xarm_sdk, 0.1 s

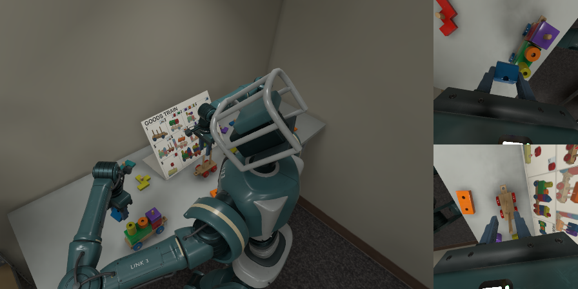R 348 -175 157, 0 0 -100, 98 -22 0, 34. L 397 268 159, 1 0 -100, -100 -2 -1, 44. Base. Camera -111 532 938, 37 -65 -66, -83 -55 8
right.set_servo_cartesian([348.1, -174.8, 156.8, 179.8, 0.0, 77.4])
right.set_gripper_position(265)
left.set_servo_cartesian([396.7, 267.9, 159.0, -179.5, -0.3, -89.0])
left.set_gripper_position(337)
base.move(0.0, 0.0, 0.0)

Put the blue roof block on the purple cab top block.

right.set_servo_cartesian([348.1, -174.9, 157.1, 179.8, 0.0, 77.4])
left.set_servo_cartesian([364.1, 224.4, 165.0, -180.2, -0.3, -95.0])
left.set_gripper_position(271)
base.move(-0.2, -0.1, 0.0)
